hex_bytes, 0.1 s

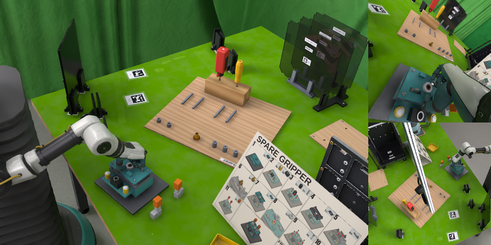R -144 993 909, 0 100 0, 79 0 61, 23, tips 17 20 106, 17 73 108, 6 44 75, -10 40 67, -21 39 59. Base. Camera 1088, 2 66 75, 100 -3 0

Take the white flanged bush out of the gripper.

8087F6808800800800C3B800800800800800800800800800800800800800800800800800800
